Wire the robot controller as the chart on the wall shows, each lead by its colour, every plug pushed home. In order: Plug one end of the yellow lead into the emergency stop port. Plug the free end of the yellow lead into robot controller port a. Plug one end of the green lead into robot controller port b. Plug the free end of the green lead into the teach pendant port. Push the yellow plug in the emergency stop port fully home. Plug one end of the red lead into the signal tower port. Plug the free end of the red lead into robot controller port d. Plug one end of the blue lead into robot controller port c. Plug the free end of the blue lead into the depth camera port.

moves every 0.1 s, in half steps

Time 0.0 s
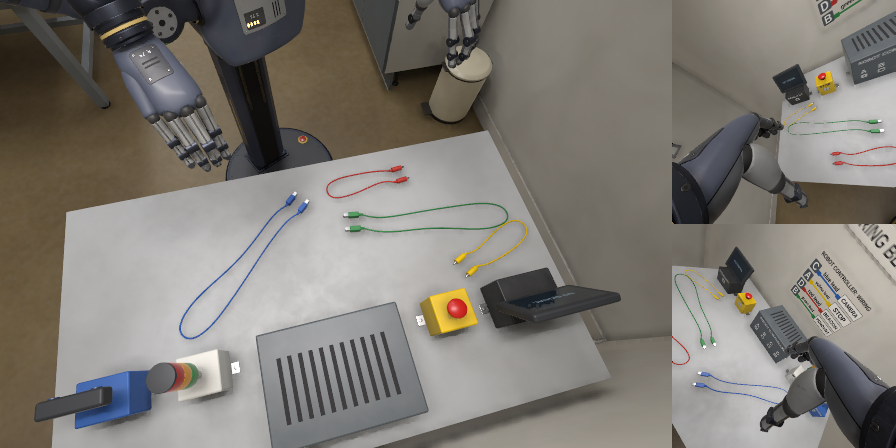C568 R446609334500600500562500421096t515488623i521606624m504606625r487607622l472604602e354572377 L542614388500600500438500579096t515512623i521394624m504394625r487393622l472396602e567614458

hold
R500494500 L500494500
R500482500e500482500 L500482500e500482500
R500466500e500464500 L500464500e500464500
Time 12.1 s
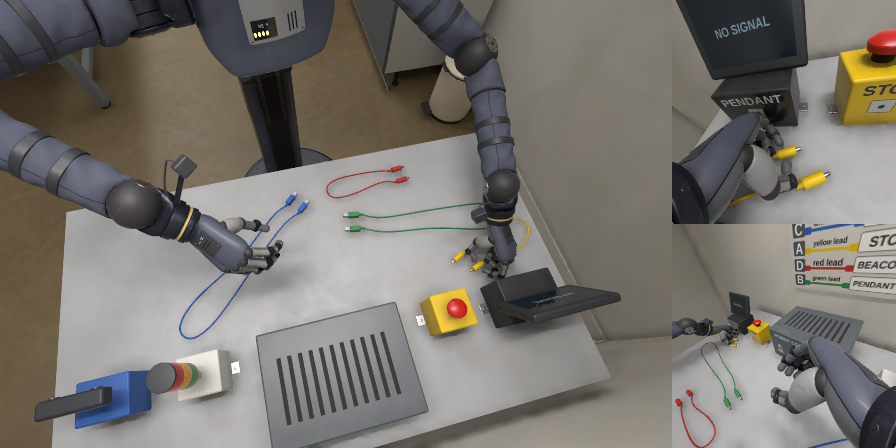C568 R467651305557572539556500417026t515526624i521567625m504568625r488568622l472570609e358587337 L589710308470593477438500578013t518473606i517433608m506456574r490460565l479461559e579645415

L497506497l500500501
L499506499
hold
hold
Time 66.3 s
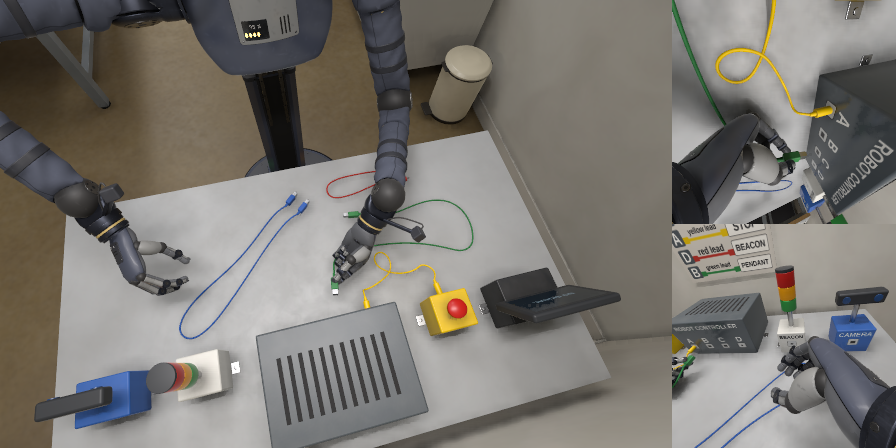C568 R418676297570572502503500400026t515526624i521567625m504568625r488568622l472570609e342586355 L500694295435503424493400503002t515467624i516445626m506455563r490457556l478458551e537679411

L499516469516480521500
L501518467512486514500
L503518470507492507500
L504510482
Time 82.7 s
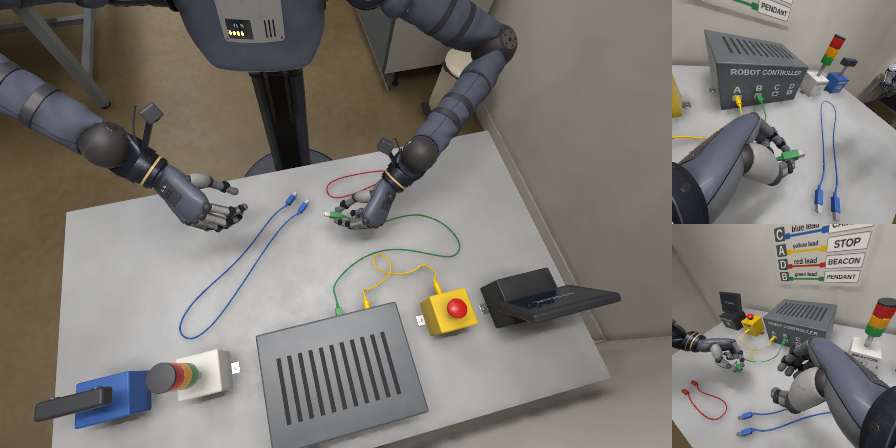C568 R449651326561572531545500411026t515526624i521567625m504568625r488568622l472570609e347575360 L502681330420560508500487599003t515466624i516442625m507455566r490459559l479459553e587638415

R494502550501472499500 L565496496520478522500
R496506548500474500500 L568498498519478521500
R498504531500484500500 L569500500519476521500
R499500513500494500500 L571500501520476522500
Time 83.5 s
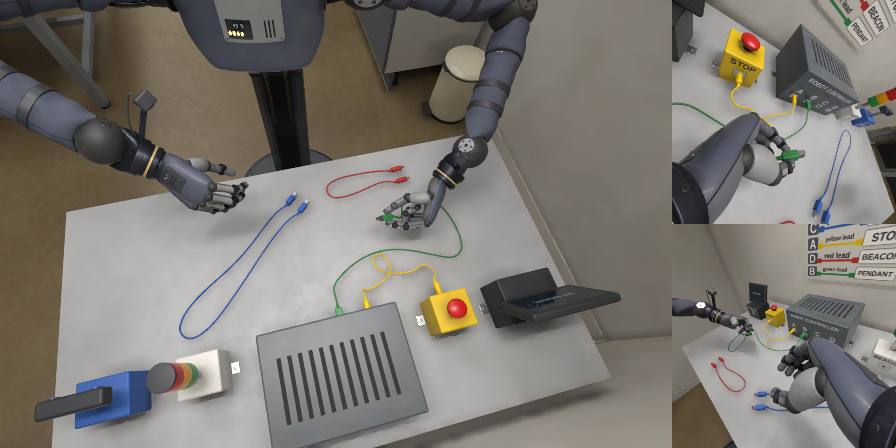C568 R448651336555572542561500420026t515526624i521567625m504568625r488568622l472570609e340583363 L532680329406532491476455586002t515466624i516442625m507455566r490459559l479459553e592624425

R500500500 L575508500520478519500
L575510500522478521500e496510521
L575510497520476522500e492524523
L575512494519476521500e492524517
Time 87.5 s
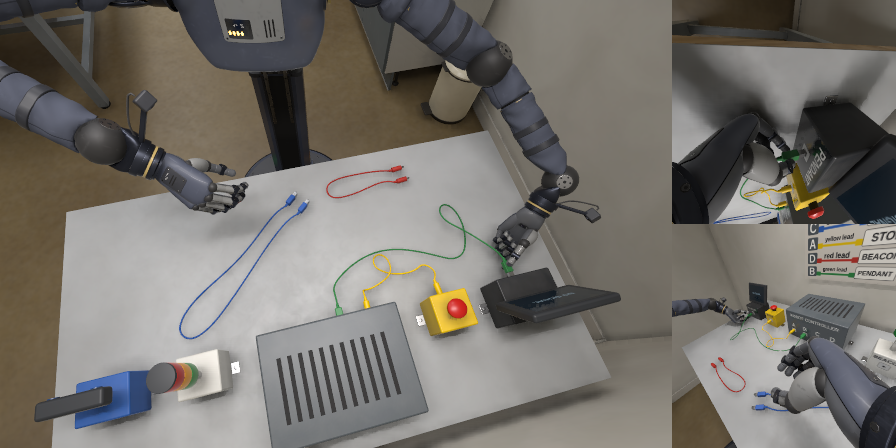C568 R448651335555572542560500420026t515526624i521567625m504568625r488568622l472570609e341583363 L603698306442505419497400497003t515466624i516442625m507455566r490459559l479459553e583642405

L503498491
L504498493
L504498493
L498500493t501495499i501507498m500500499
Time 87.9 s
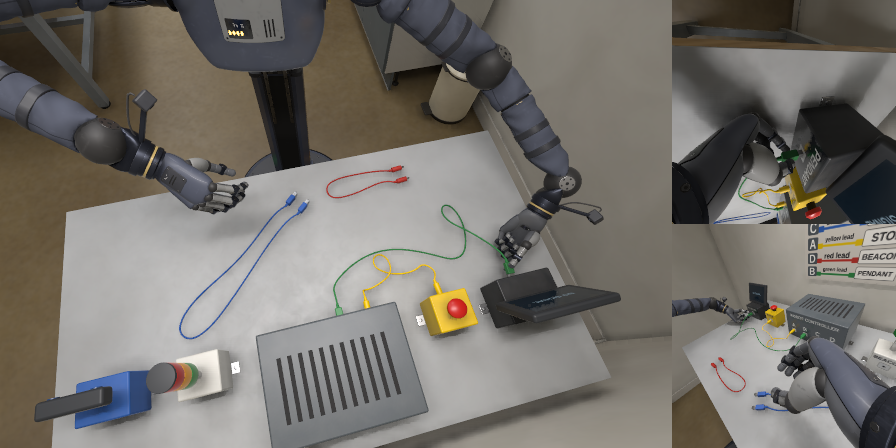C568 R448651336555572542560500420026t515526624i521567625m504568625r488568622l472570609e341583363 L603698305442505419497400496002t515466624i516442625m507455566r490459559l479459553e583642403

L496502493t501493498i501508497r500499499l500500499
L497500494t502492498i502509497m500500498r500499498l500499498
L500498494t502491498i502510497m500500498
Lt502489497i502511496m500500498r500499498
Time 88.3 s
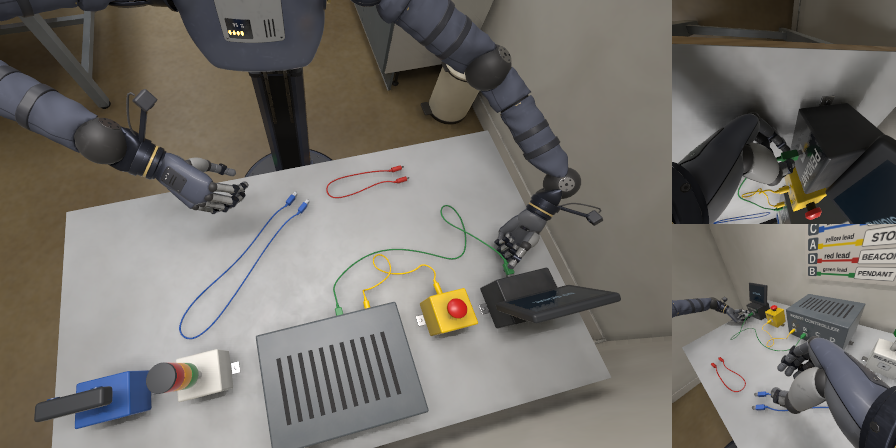C568 R448651336555572542560500420026t515526624i521567625m504568625r488568622l472570609e341583363 L603698305442505419497400496002t515466624i516442625m507455564r490458557l478458552e583642403

Li502512496
hold
L500498497m500500499
Lt502492498i501509497
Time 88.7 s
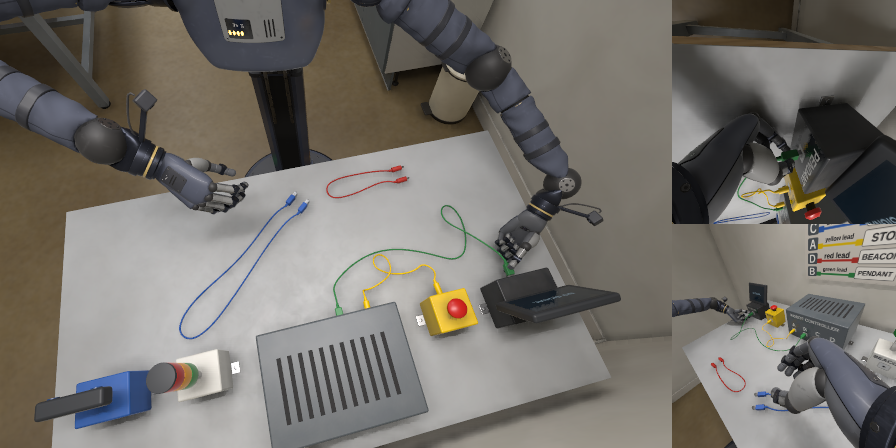C568 R448651336555572542560500420026t515526624i521567625m504568625r488568622l472570609e341583363 L603698305442505419497400496002t515466624i517442625m507455563r490457556l478458551e582642402

Lt500497499i500503499
Lt500501500i500499500m500500501
L499498499t500502500i500498500
Lt500503500i500497500
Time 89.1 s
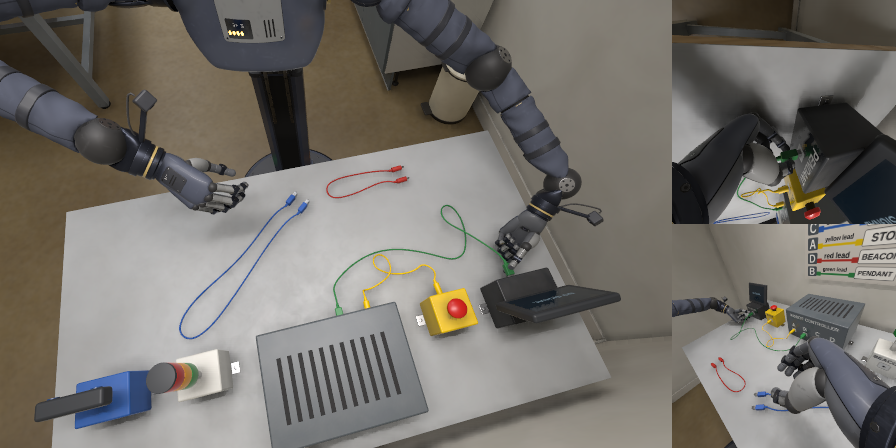C568 R448651335555572542560500420026t515526624i521567625m504568625r488568622l472570609e340583363 L603698304442505419497400497005t515467624i516440626m507455564r490457556l478458551e583642402

Lt501504500i500497500
Lt500502500
Lt500501500i499497500m500500502r500501502l500501502
Lt500501500r500503504l501502503
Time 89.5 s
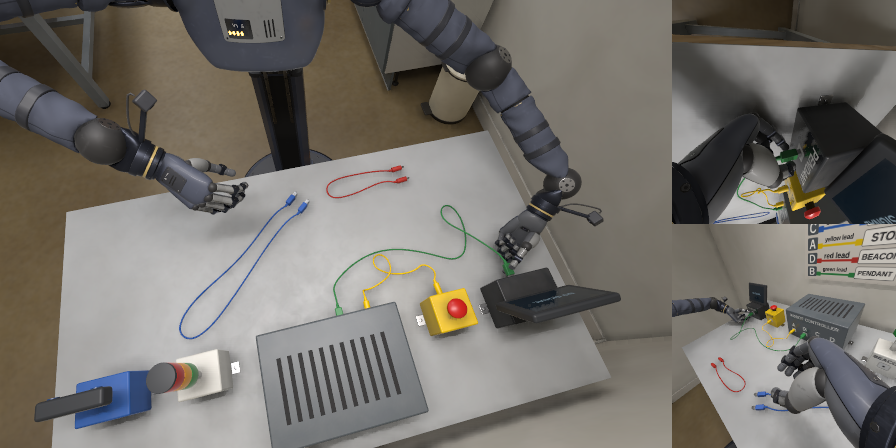C568 R448651336555572542560500420026t515526624i521567625m504568625r488568622l472570609e340583363 L603698304442505419497400497009t515470624i516437626m507455565r490458557l478459552e583642402

Lm500502505r500502506l501502506
Lm499501504r500501504
L497500511499496501500m500502505l500500503
L493500521496494504500m500501504r500500502l500500502
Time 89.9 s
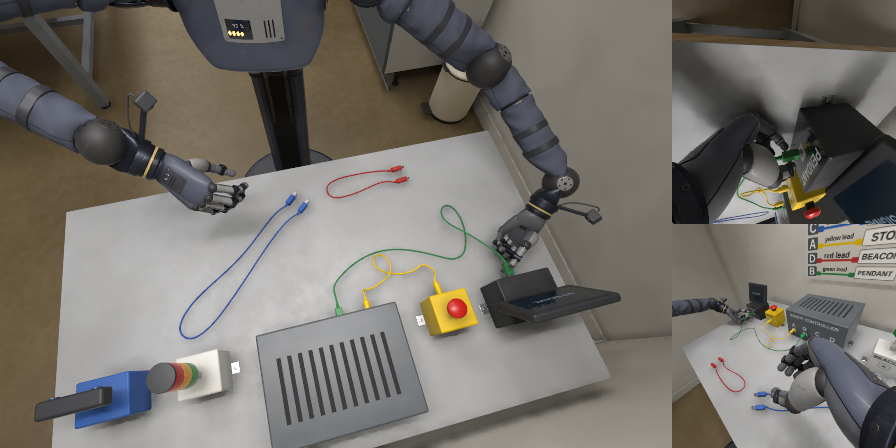C568 R448651335555572542560500420026t515526624i521567625m504568625r488568622l472570609e340583363 L603698306444504418498400497009t515471624i515435626m507457570r490460562l479460557e583642404

L494500527494494503500r500500502l500500502
L495498526494494503500m500500502r500500502
L496500516m499499502r500500502
Lr500500502
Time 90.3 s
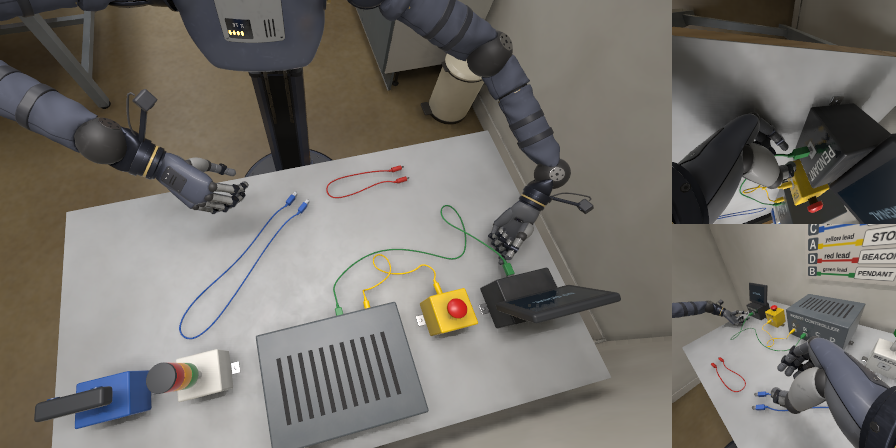C568 R448651336555572542560500420026t515526624i521567625m504568625r488568622l472570609e341583363 L602698310446500416500400500009t515471624i515435626m506457573r490460565l478461559e585642412

hold
Lm500499501
Lt500497501i500505500
L497500500
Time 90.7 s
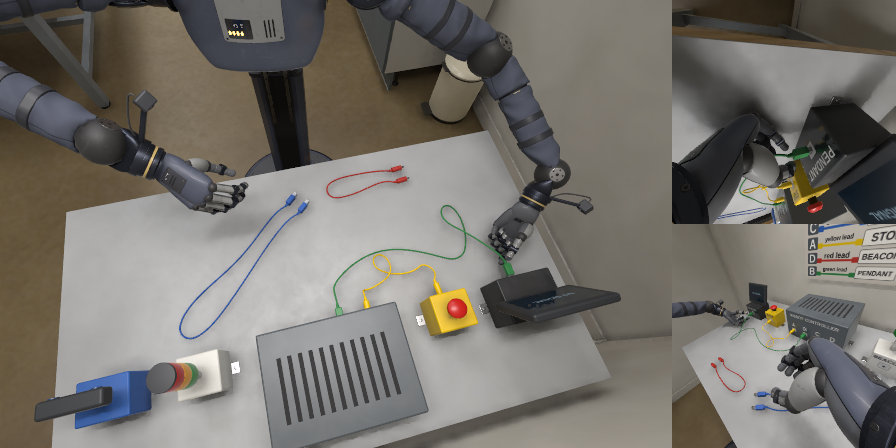C568 R448651336555572542560500420026t515526624i521567625m504568625r488568622l472570609e341583363 L602698310446500416500400500008t515470624i515438626m506456574r490460566l479460559e585642412

L494500500t500496500i500506500
Lt500495500i501506500
Lt500495500i501506500
Lt500496500i501506500
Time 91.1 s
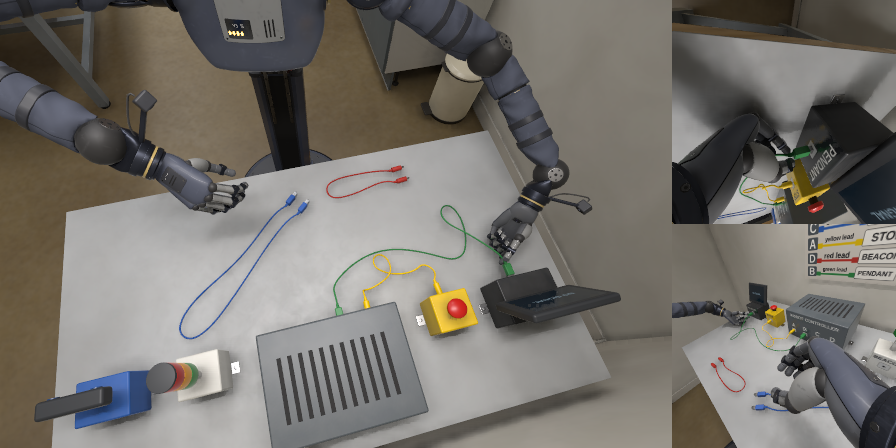C568 R448651335555572542560500420026t515526624i521567625m504568625r488568622l472570609e341583363 L601698310446500416500400500000t515464625i516444626m506456574r490460566l479460559e585642412

L501500499t500495500i501506499
L501500493i501507499
L502498486t501494498i501507498r500500499
L502496483t502488496i502513496m500500497r500500497l500500498
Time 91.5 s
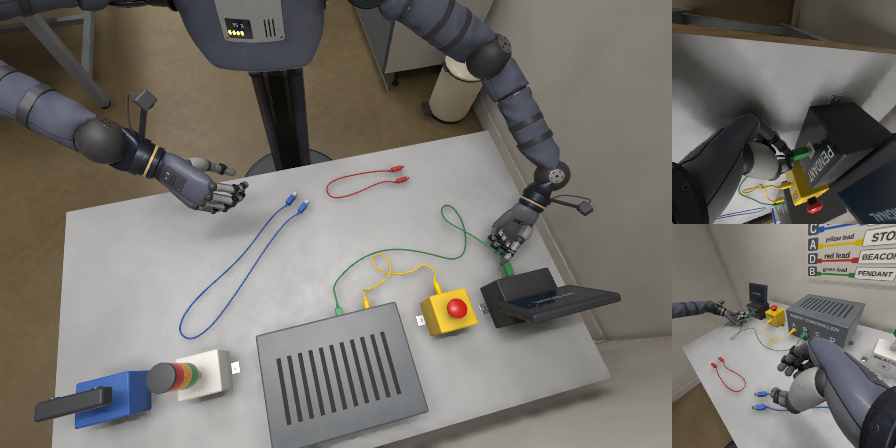C568 R448651336555572542560500420026t515526624i521567625m504568625r488568622l472570609e341583363 L601698309446500416500400500000t514463625i516446626m506456574r490460566l479460559e584642411

L502496483t503483494i503518493
L507496481m500500497r500500497l501500497
L511494480m500500497r500500497
R498502496 L505494477m500500497l501499498
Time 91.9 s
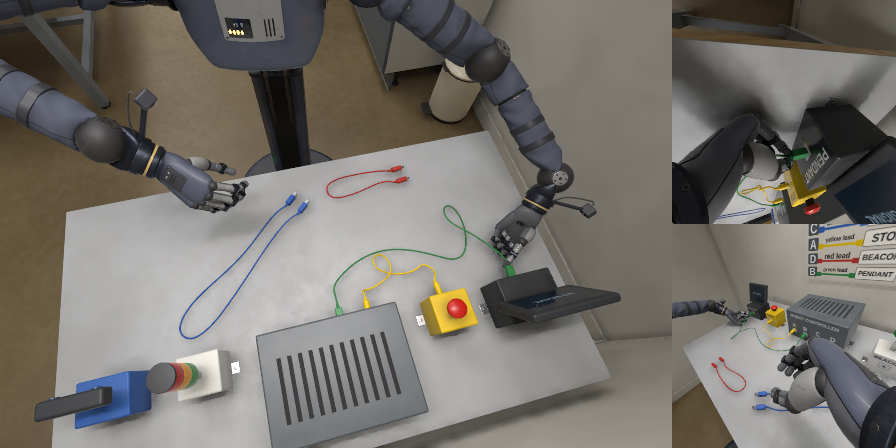C568 R448651336555572542561500420026t515526624i521567625m504568625r488568622l472570609e341583363 L603698307446501416500400499000t513462624i516446626m506456570r490460562l479460556e584643408

L495494479m500500497r500500497l500499498
L500494480
L505496483m500500497r500499497l500500498
L505496483
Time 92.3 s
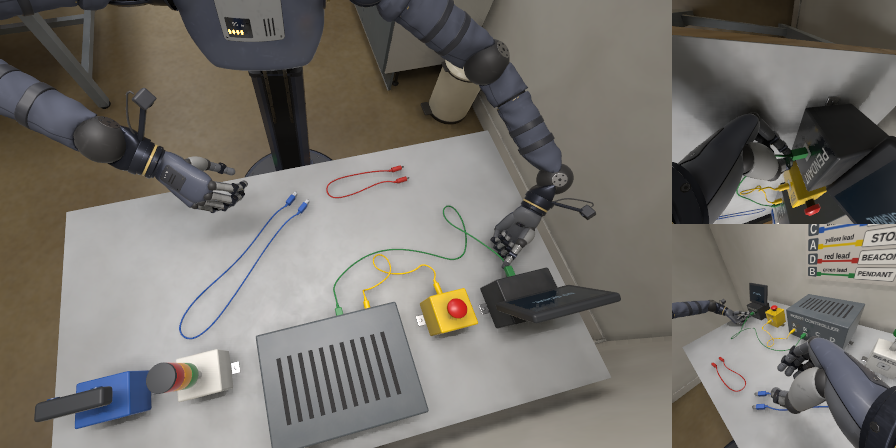C568 R448651336555572542560500420026t515526624i521567625m504568625r488568622l472570609e340583363 L602699307445501416500400499000t512462624i516446626m506456567r490459559l479459554e583643407

L504494482m500500497r500499498l500499498
hold
Lm500499498r500499498l500499498
R503502494 L505494483
hold
L504494484m500500499r499499500
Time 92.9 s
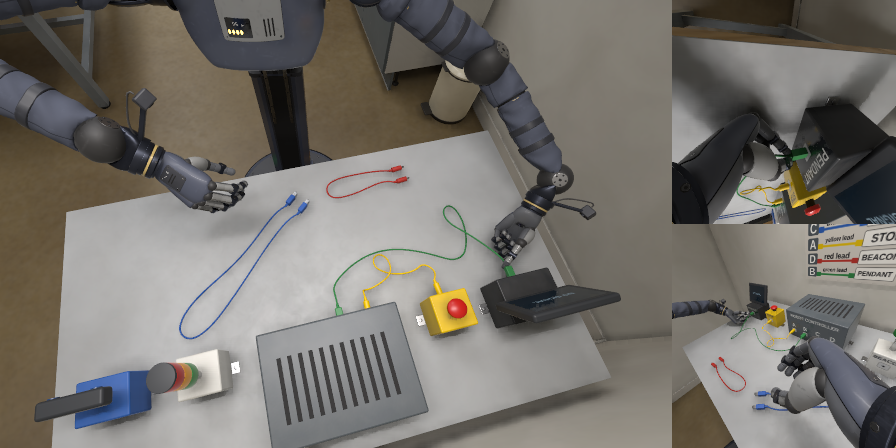C568 R448651336555572542560500420026t515526624i521567625m504568625r488568622l472570609e340583363 L602699307445501416500400499000t512462624i516446626m506455564r490458556l478458551e583643407

L503496489t504491497i502511496m500500502r499500501l500501501
L504496493t503503499i500497499m500501507r500501506l500501503
L503496494500500500500t503511500i499485500l501503506
L504498496500500500500t503512500i499487499l501502507
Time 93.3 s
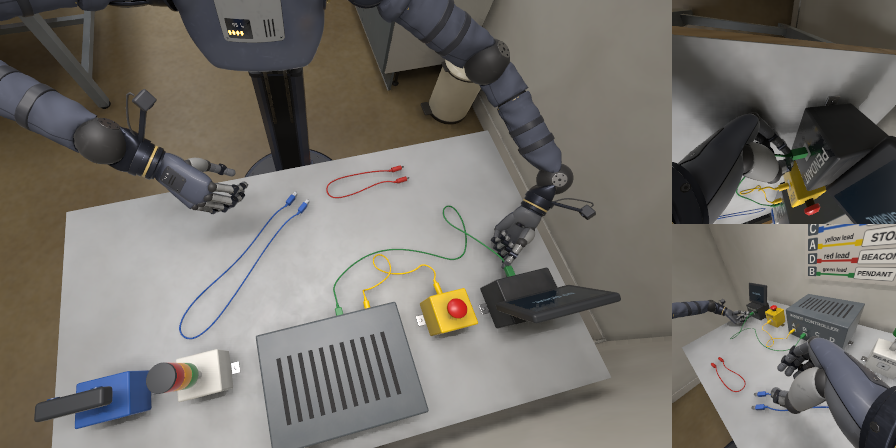C568 R448651336555572542560500420026t515526624i521567625m504568625r488568622l472570609e340583363 L602698307445501416500400499001t514465624i516442626m506456569r490459561l478460554e583643407

L510498512t501510501i499488499m500500502r500500502
L516496535499500499500t500504500i499496499m500500502r500500502
L521482550501502490500i500499500m500500502r500500502e527462547
L520470555505504480500i500501500m500500502r500500502
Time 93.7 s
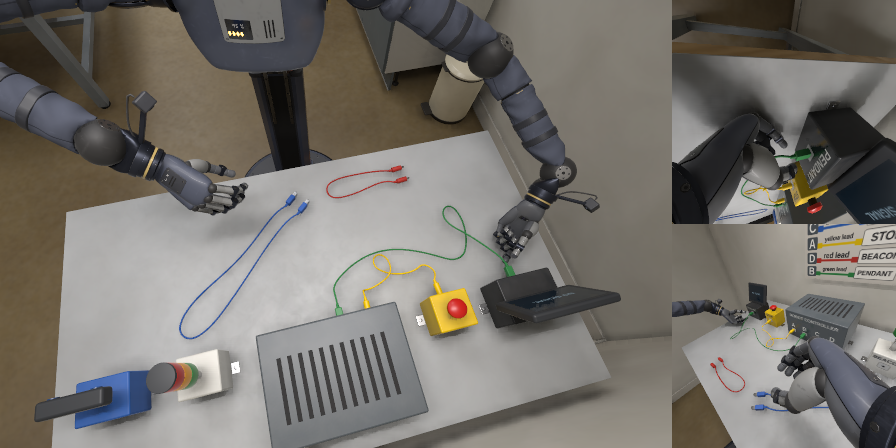C568 R448652335555572542560500420026t515526624i521567625m504568625r488568622l472570609e340583363 L605697312445502416497400499015t515474624i515431625m506456572r490459564l479461559e586639413

L513456548509508473500m500500502r500500502
L501450537512510470500m500500502
L485452524513510469500i500501500r500501501
L465462516512512467500
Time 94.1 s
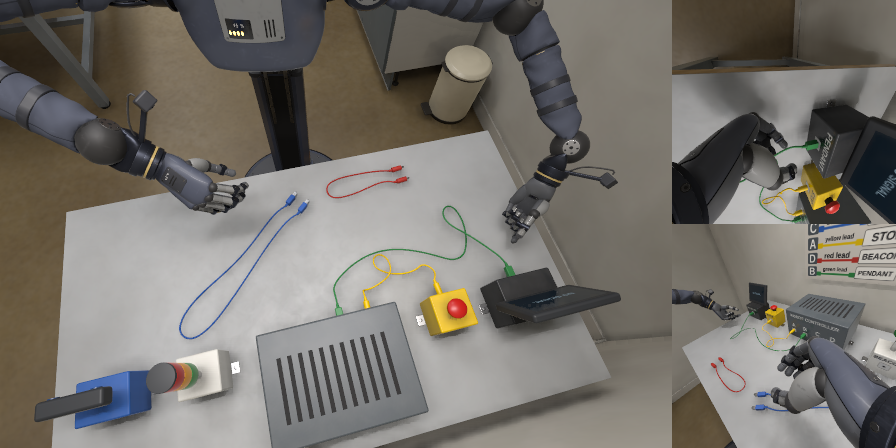C568 R448651335555572542560500420026t515526624i521567625m504568625r488568622l472570609e340583363 L606688321443521421475403492015t515474624i515432625m506456574r490459566l479461559e593619422

L435476502512512470500
L412490491512510473500
L409496485508508477500
L416498484508508480500
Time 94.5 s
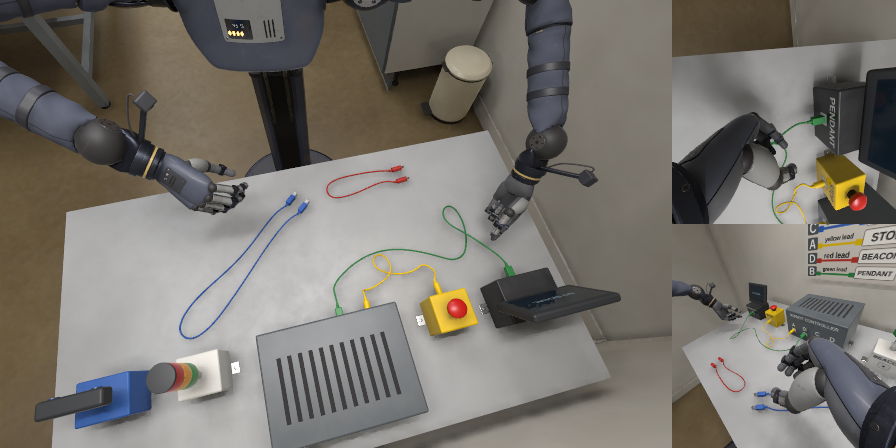C568 R448651335555572542560500420026t515526624i521567625m504568625r488568622l472570609e340583363 L590686320443539427455411487015t515474624i515432625m506456574r490460566l479461559e594604421

L419500484508506480500e496568513
L413500481508506477500e490598510
L406498480509506473500e483606492
L399496476508508472500e475604468
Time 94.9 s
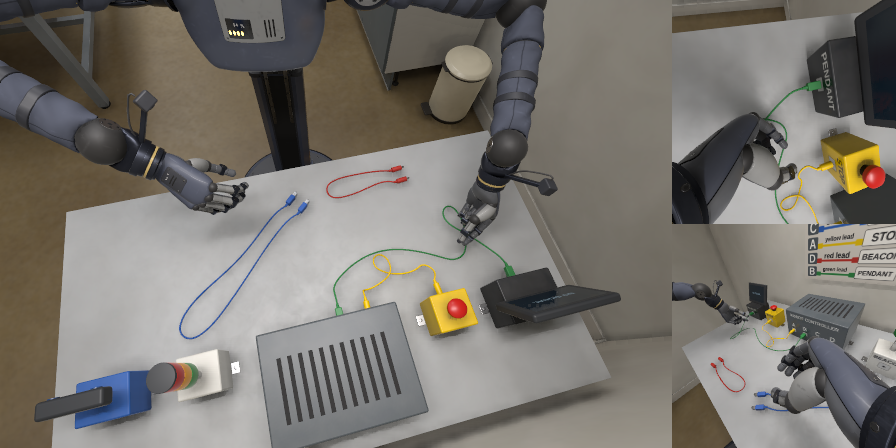C568 R448651336555572542560500420026t515526624i521567625m504568625r488568622l472570609e341583363 L571686317447553433441421484015t515474624i515432625m506456574r490460566l479461559e593622422

L410496478508508474500
L449500487504504484500
L486500495
hold
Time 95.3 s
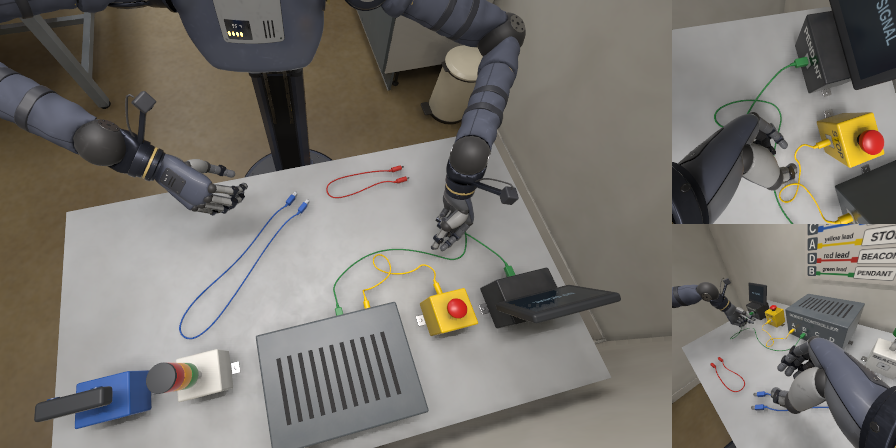C568 R448652335555572542560500420026t515526624i521567625m504568625r488568622l472570609e341583363 L559686314452561437431430484015t515474624i515432625m506456574r490460566l479461559e589634416

hold
hold
hold
Lt500502501i500497501
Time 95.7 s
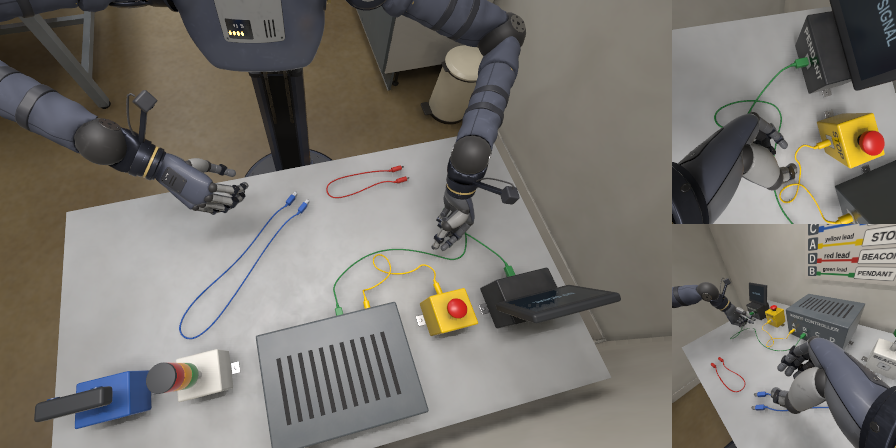C568 R448651335555572542560500420026t515526624i521567625m504568625r488568622l472570609e340583363 L559686314452561437431429484015t515474624i515432625m506456574r490460566l479461559e589634416

Lt500511502i499487502
Lt499525502i499474501
Lt500531499i500470498
Lt500528497i501476497
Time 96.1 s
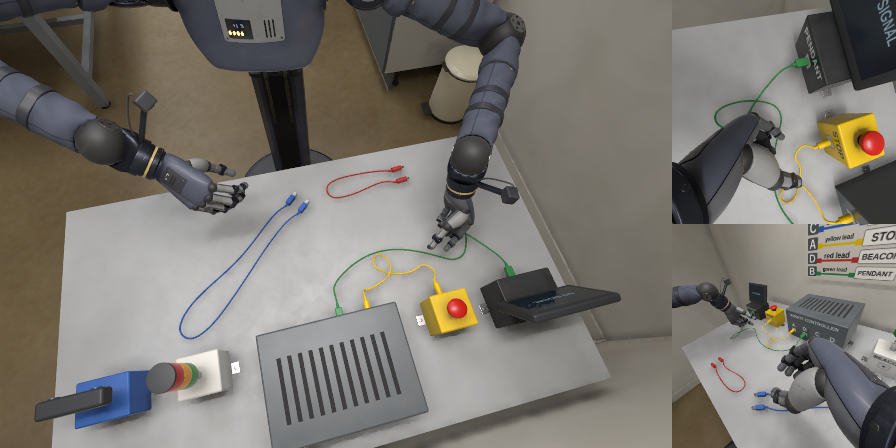C568 R448651335555572542560500420026t515526624i521567625m504568625r488568622l472570609e340583363 L559686314452561437431429484049t515496626i514408627m506456574r490460566l479461559e589634416

Li501487497
hold
hold
Li500499500
hold
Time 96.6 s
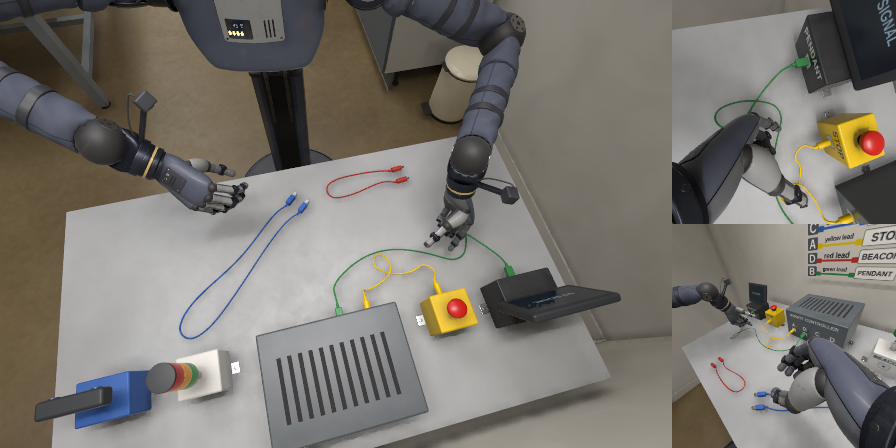C568 R448651335555572542560500420026t515526624i521567625m504568625r488568622l472570609e340583363 L559686314452561437431429484072t515512623i515394624m506456574r490460566l479461559e589634416

hold
L504508479t500495501i500502500
L507516455t500485502i500510502
L506520445t500484499i500512501
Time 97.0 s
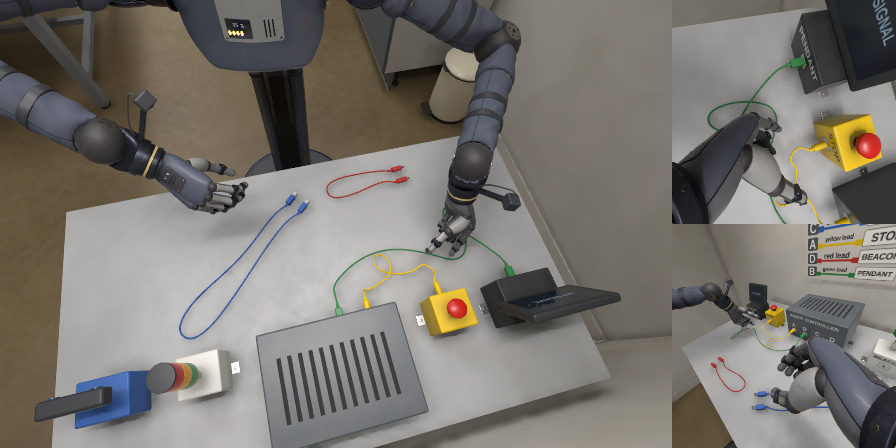C568 R448651336555572542560500420026t515526624i521567625m504568625r488568622l472570609e340583363 L560688309452561437431429484065t515507624i515398624m506456574r490460566l479461559e587638412

L504518446t500487496i500516496
L499518452t500490489i500513491
L496520458t501489484i501514483
L493522466t501490487i501511487
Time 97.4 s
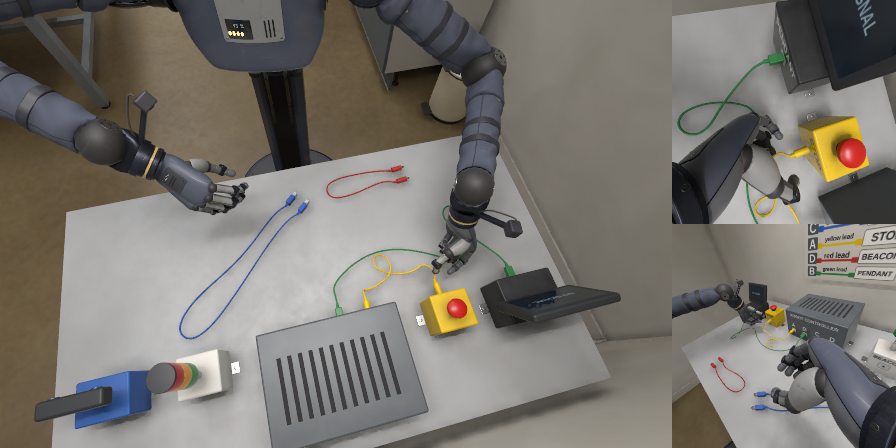C568 R448651335555572542560500420026t515526624i521567625m504568625r488568622l472570609e341583363 L560692299452561437431429484037t516489615i516418616m506456574r490460566l479461559e581646404

L492522473t501487492i501510492
L491522478i501506499
L490522482t500496499i500503499m500500499
L487522485i500503500m500500501
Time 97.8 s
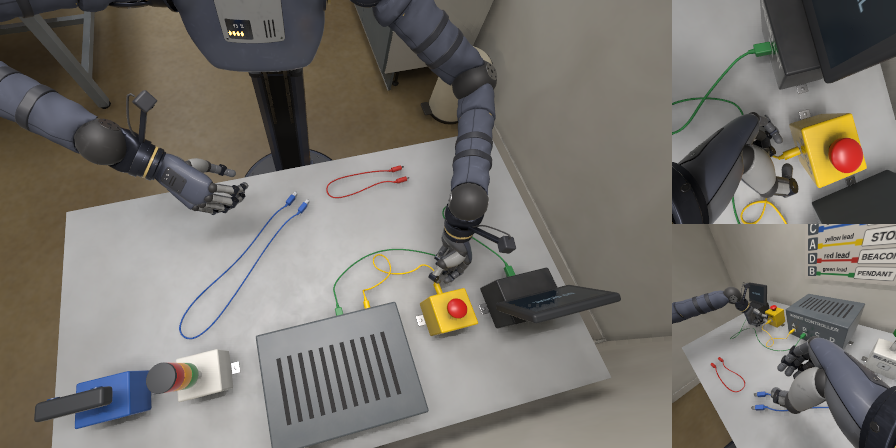C568 R448651335555572542560500420026t515526624i521567625m504568625r488568622l472570609e341583363 L558697293452561437431429484020t516477607i517428608m506456574r490460566l479461559e577650399

L487520485500500500500t501500500i500503500m500500501
L493512490m500500501
Lt500500499i500501500
L500500500t500497499i501504498m500500498r500500499l500500499
Lt500497500i500501500m500500499r500500501l500500501
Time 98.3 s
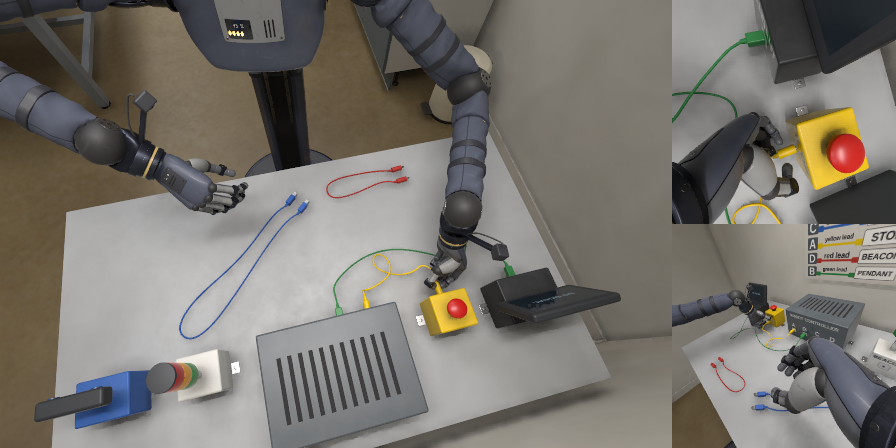C568 R448651335555572542560500420026t515526624i521567625m504568625r488568622l472570609e340583363 L556700291452561437431429484018t517477606i517431608m506456574r490460566l479461559e575652397

Lt500498500i500503499r499500500l500499500
Li500499501m500500501r500500501l500500501
L499500501
L499502501
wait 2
